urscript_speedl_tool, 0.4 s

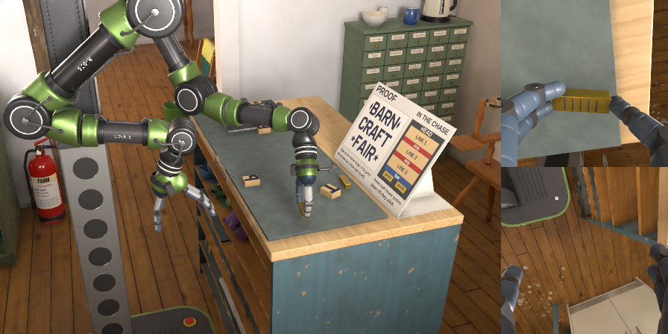R -176 781 1202, 27 96 5, 95 -27 17, 126, tips 0 -75 146, 12 74 147, -12 74 147. L 148 813 1309, 1 100 -1, 5 -1 -100, 49, tips 0 33 145, 12 -27 145, -12 -39 147. Base. Camera 876, 0 47 89, 100 1 0

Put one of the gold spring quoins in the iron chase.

speedl(in_tool([0.000, 0.000, 0.000, 0.00, 0.00, 0.00]), a=5) # right
rq_move(0) # right
set_thumb([0.000, 0.000, 0.000]) # right
set_index([0.000, 0.000, 0.000]) # right
set_middle([0.000, 0.000, 0.000]) # right
speedl(in_tool([-0.002, -0.152, -0.062, -0.14, 0.34, 0.57]), a=5) # left
rq_move(187) # left
set_thumb([0.000, 0.000, 0.000]) # left
set_index([0.000, 0.000, 0.000]) # left
set_middle([0.000, 0.003, -0.001]) # left
set_base([0.000, 0.000, 0.000])
